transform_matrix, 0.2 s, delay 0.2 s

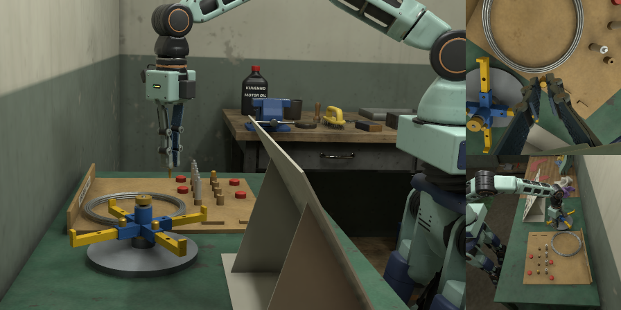R 636 6 997, 0 0 -100, -59 -81 0, 13. Base. Camera 640 1147 1249, -12 -97 -21, -99 11 4
matrix: 0.806 -0.591 -0.001 0.636 -0.591 -0.806 0.001 0.006 -0.002 0.000 -1.000 0.997; gripper: 0.013
base: 0.000 0.000 0.000

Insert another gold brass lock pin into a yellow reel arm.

matrix: 0.807 -0.591 0.004 0.665 -0.591 -0.807 0.002 0.064 0.001 -0.004 -1.000 0.997; gripper: 0.008
